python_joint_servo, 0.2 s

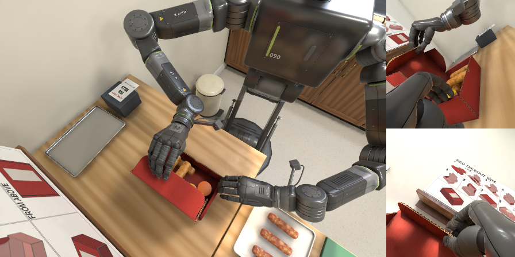R joints 87 51 -110 114 -38 -66 119, 586 -171 1083, 90 12 -41, 41 7 91, 0, tips 15 43 124, 21 56 125, 3 55 127, -13 53 123, -28 50 110. L joints 50 32 -55 87 104 -44 -55, 500 1 928, 12 -50 -86, -19 84 -52, 50, tips 15 -15 124, 21 -80 125, 4 -79 126, -12 -80 122, -27 -81 109. Torso joints 321. Base. Camera 656 -51 1539, -42 -23 -88, -46 89 -1
right.servo_j([1.518, 0.886, -1.928, 1.983, -0.660, -1.145, 2.076])
right.gripper.move(0.000)
right.move_thumb(0.015, 0.043, 0.124)
right.move_index(0.021, 0.056, 0.125)
right.move_middle(0.003, 0.055, 0.127)
right.move_ring(-0.013, 0.053, 0.123)
right.move_little(-0.028, 0.050, 0.110)
left.servo_j([0.865, 0.553, -0.964, 1.518, 1.816, -0.769, -0.952])
left.gripper.move(0.050)
left.move_thumb(0.015, -0.015, 0.124)
left.move_index(0.021, -0.080, 0.125)
left.move_middle(0.004, -0.079, 0.126)
left.move_ring(-0.012, -0.080, 0.122)
left.move_little(-0.027, -0.081, 0.109)
torso.move(0.321)
base.move(0.000, 0.000, 0.000)

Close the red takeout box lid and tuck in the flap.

right.servo_j([1.379, 0.822, -1.931, 1.842, -0.936, -1.265, 2.238])
right.move_thumb(0.018, 0.067, 0.112)
right.move_index(0.020, 0.045, 0.120)
right.move_middle(0.004, 0.044, 0.122)
right.move_ring(-0.012, 0.047, 0.120)
right.move_little(-0.028, 0.051, 0.110)
left.servo_j([0.867, 0.550, -0.973, 1.509, 1.810, -0.776, -0.949])
left.gripper.move(0.048)
left.move_middle(0.004, -0.075, 0.125)
left.move_ring(-0.012, -0.081, 0.122)
